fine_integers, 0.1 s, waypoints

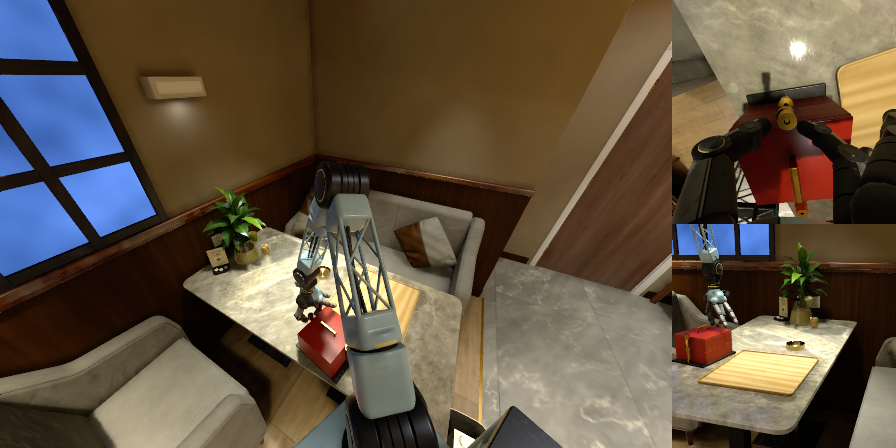R 600 -139 161, 0 0 -100, 3 -100 0, 34, tips 0 -29 176, 30 124 157, 0 28 178, -30 117 164. Base. Camera 12 150 1090, 67 -50 -55, -60 -80 0
59958,-13869,16141,-31400,-483,-12,3390,0,-2925,17575,3034,12420,15723,0,2795,17762,-3034,11705,16355,0,0,0

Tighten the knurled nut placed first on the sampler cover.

60391,-14208,15987,-31419,-264,21,3193,0,-2725,17575,3034,12368,15776,0,2695,17762,-3034,12421,15721,3,-6,-2
